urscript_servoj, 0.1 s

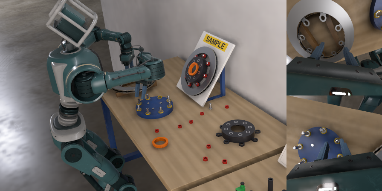R joints 93 11 -100 97 -71 93 55, 333 -11 76, -32 -19 -93, -50 87 -1, 36. L joints 91 60 -86 129 -87 94 -144, 350 214 127, 1 0 -100, -55 -84 0, 62. Torso joints 374. Base. Camera -75 -1711 968, 22 86 -45, 94 -30 -13
servoj([1.6146, 0.1835, -1.7454, 1.6900, -1.2392, 1.6200, 0.9603]) # right
rq_move(172) # right
servoj([1.5912, 1.0397, -1.4978, 2.2461, -1.5126, 1.6322, -2.5115]) # left
rq_move(111) # left
set_torso([0.374])
set_base([0.000, 0.000, 0.0000])

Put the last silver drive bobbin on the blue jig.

servoj([1.6302, 0.3296, -1.7324, 1.7103, -1.2142, 1.5712, 1.1142]) # right
servoj([1.5911, 1.0409, -1.4977, 2.2466, -1.5126, 1.6319, -2.5122]) # left
